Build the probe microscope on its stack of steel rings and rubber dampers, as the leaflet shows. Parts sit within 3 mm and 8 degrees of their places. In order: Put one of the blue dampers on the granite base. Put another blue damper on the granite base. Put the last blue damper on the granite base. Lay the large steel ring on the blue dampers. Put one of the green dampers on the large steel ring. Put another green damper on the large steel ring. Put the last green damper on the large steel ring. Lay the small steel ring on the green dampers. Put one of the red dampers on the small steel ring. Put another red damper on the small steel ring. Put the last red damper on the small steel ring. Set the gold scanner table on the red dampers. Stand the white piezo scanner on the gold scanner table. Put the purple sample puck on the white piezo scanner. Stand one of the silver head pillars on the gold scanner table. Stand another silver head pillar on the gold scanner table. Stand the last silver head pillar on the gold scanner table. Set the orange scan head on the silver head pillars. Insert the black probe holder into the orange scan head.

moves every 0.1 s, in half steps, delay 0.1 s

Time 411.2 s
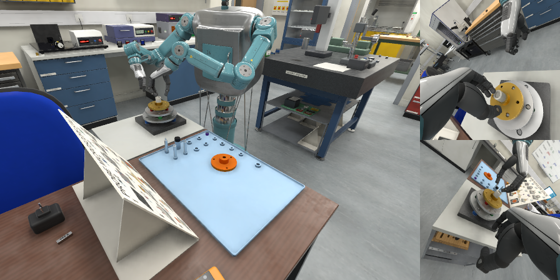C532 R410601533501600500539500408030t516516607i516578608m506544574e416575619 L444589491500600500600500505029t515476625i523432626m507431625e536564483

L525500488500486500500i501500500
L525500488500482500500i500498500
L527500488500478500500
L527502488500476498500
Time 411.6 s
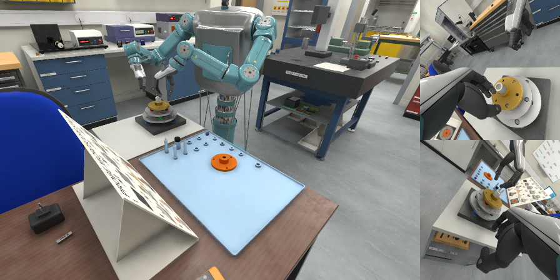C532 R410601533501600500539500408030t516516607i516578608m506544574e416575619 L449589489500600500599500514026t515474624i524433625m507432625e540566482

L527502488500476498500
L526502486500474500500
L528504486500474500500
L530504485500474500500
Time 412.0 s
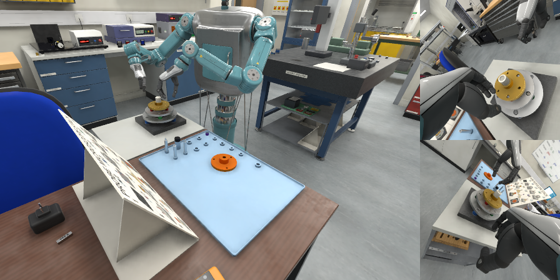C532 R410601533501600500539500408030t516516607i516578608m506544574e416575619 L455589486500600500595500532027t515474625i523432625m507432625e544568482

L530504483500474500500
L530504483500472498500
L530504483500472498500
L532506485500472500500
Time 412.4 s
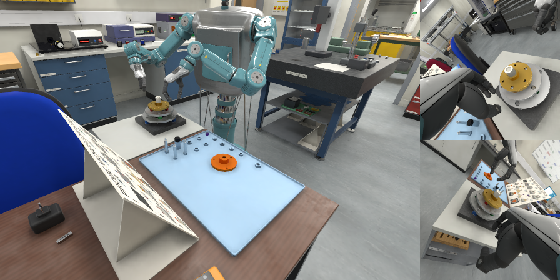C532 R410601533501600500539500408030t516516607i516578608m506544574e416575619 L461590483500600500587500549027t515474625i523432625m507432625e548571482

L532508485500472500500
L532508485500472500500
L530512485500470498500
L530516485500470498500
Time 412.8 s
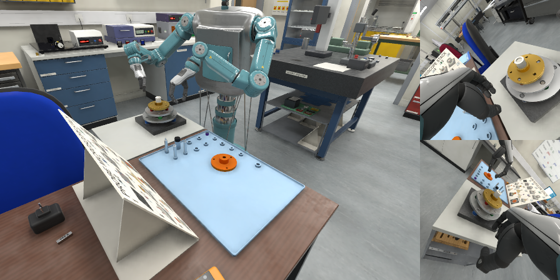C532 R410601533501600500539500408030t516516607i516578608m506544574e416575619 L468591480500600500575500566027t515474625i523432625m507432625e552573483

L528518488500470500500
L527520488498472500500e513508504
L527524488498472498500
L526526486500470498500
